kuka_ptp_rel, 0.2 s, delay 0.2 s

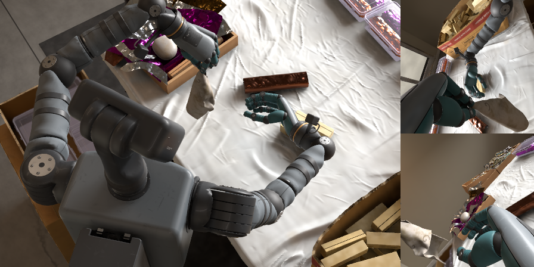R joints 26 9 25 51 84 -83 -14, 507 -139 150, -8 99 -9, 100 8 0, 23, tips 15 28 124, 21 65 125, 4 65 125, -13 66 121, -28 68 109. L joints 87 20 -74 70 107 -73 -61, 501 -24 305, 20 -6 -98, 25 97 -1, 0, tips 15 -38 125, 21 -49 125, 4 -47 126, -13 -47 122, -27 -49 109. Torso joints 753. Camera -466 -324 1605, 51 17 -85, 23 -97 -6

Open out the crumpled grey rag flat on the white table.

; hold
